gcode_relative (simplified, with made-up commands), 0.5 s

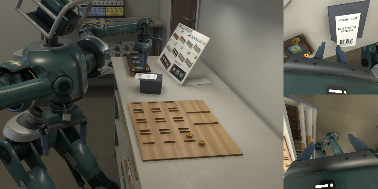R 319 -273 939, 0 0 -100, -44 -90 0, 110. L 77 610 930, 0 1 -100, 7 -100 -1, 35. Base. Camera 991 -958 1513, -47 79 -39, 86 51 3

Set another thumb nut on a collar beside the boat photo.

T2 G91 G1 X93.4 Y-77.8 Z-1.0 A-0.2 B0.2 C-0.5 S35.5
